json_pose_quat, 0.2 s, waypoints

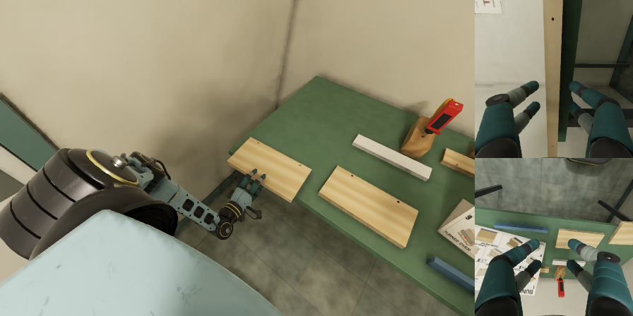R 407 -261 317, 34 5 -94, -15 99 0, 41, tips 19 -28 131, 19 28 131, -19 28 131, -19 -28 131. L 466 266 7, 100 8 0, 0 0 -100, 43, tips 19 30 131, 19 -30 131, -19 -30 131, -19 30 131. Base. Head 42 52. Camera 108 49 670, 46 41 -79, 66 -75 0
{"right": {"position": [0.407, -0.261, 0.317], "rotation": [0.172, -0.073, 0.982, 0.013], "gripper": 0.041, "thumb": [0.019, -0.028, 0.131], "index": [0.019, 0.028, 0.131], "middle": [-0.019, 0.028, 0.131], "ring": [-0.019, -0.028, 0.131]}, "left": {"position": [0.466, 0.266, 0.007], "rotation": [0.521, -0.519, 0.479, -0.479], "gripper": 0.043, "thumb": [0.019, 0.030, 0.131], "index": [0.019, -0.030, 0.131], "middle": [-0.019, -0.030, 0.131], "ring": [-0.019, 0.030, 0.131]}, "base": [0.000, 0.000, 0.000], "head": [0.725, 0.913]}

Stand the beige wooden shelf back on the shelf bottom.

{"left": {"gripper": 0.034, "thumb": [0.019, 0.025, 0.131], "index": [0.019, -0.025, 0.131], "middle": [-0.019, -0.025, 0.131], "ring": [-0.019, 0.025, 0.131]}}
